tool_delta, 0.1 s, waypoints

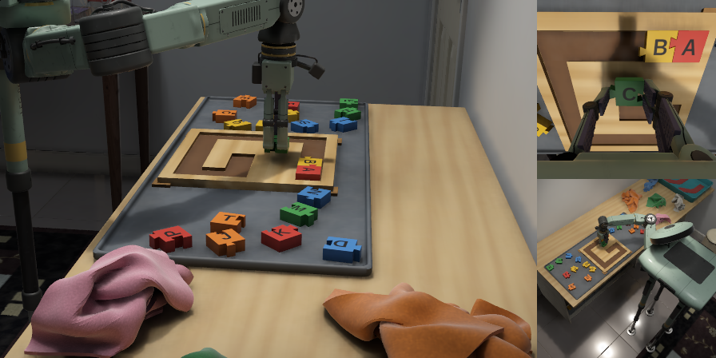R 22 451 1491, 0 100 0, -11 0 -99, 51. Base. Camera 517, 0 34 94, 100 -1 0

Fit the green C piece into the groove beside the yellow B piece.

R500500500500500500491 B500500500
